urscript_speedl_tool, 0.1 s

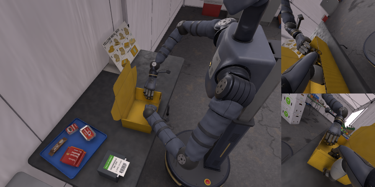R 56 959 855, -3 98 -21, -30 -21 -93, 32, tips 14 26 123, 21 73 125, 4 74 125, -12 79 121, -28 73 110. L 39 980 695, -17 98 11, -31 5 -95, 16, tips 15 -31 124, 21 -62 125, 4 -63 126, -13 -63 121, -28 -65 109. Base. Camera 1759, -2 73 68, 100 3 0

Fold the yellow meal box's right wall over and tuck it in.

speedl(in_tool([0.002, -0.009, 0.010, -0.06, 0.24, 0.05]), a=5) # right
rq_move(216) # right
set_thumb([0.009, 0.020, -0.003]) # right
set_index([0.001, -0.032, -0.005]) # right
set_middle([0.010, -0.025, -0.001]) # right
set_ring([0.000, 0.000, 0.000]) # right
set_little([0.009, -0.024, 0.000]) # right
speedl(in_tool([0.000, 0.000, 0.000, 0.00, 0.00, 0.00]), a=5) # left
rq_move(192) # left
set_thumb([0.000, 0.000, 0.000]) # left
set_index([0.000, 0.000, 0.000]) # left
set_middle([0.000, 0.000, 0.000]) # left
set_ring([0.000, 0.000, 0.000]) # left
set_little([0.000, 0.000, 0.000]) # left
set_base([0.000, 0.000, 0.00])
